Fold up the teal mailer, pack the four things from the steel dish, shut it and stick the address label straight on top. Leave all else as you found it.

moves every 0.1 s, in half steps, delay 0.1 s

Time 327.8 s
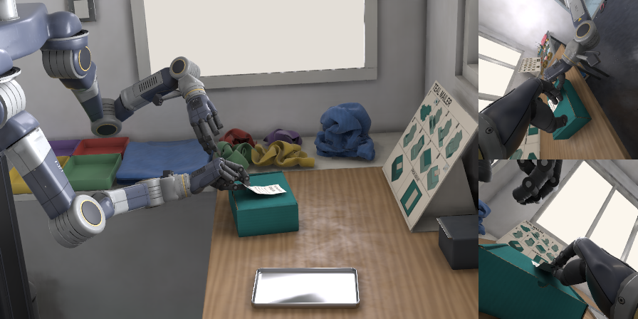C520 R487674686586550509550413504000t515540623i524549625m506553625r490543556l478542551e399659608 L466660720538592487499515599031t515476624i523430625m506430625r490460566l479461560e386651774

R498498512500520498500
R498500512500522500500
R497498508500516500500
R496498503
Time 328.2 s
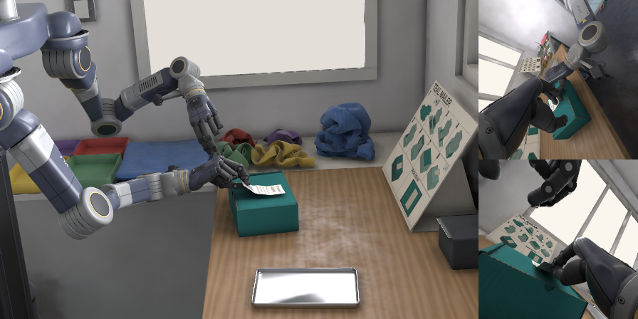C520 R487674688587550496550413498000t515540623i523549625m506553625r490543556l478542551e401658617 L466660720537592487499515599031t515476624i523430625m506430625r490460566l479461560e386651774

R498498498500502500500
hold
hold
R499498490510494501500
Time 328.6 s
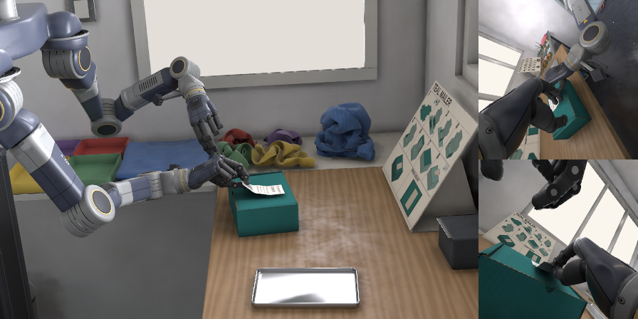C520 R487674688587550495550413497000t515540623i523549625m506553625r490543556l478542551e402658619 L466660720538592487499515599031t515476624i523430625m506430625r490460566l479461560e386651774

R500498484518490501500
R498498486512492502500
R497498494
hold
